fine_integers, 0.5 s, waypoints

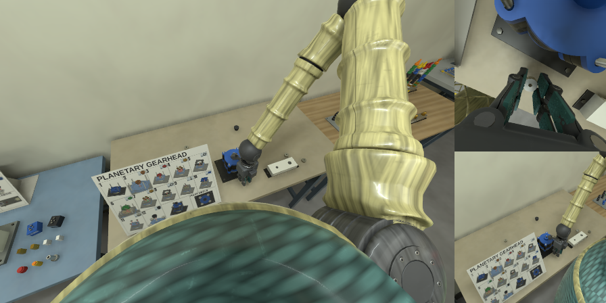R 446 -249 50, 0 1 -100, 20 -98 -1, 21. Base. Head -21 53. Camera 119 -30 792, 55 -22 -80, -37 -93 0
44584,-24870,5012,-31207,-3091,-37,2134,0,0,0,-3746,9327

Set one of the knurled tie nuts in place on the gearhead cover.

46115,-24968,12524,-28962,-12190,29,0,-3,6,-2,-3738,9322
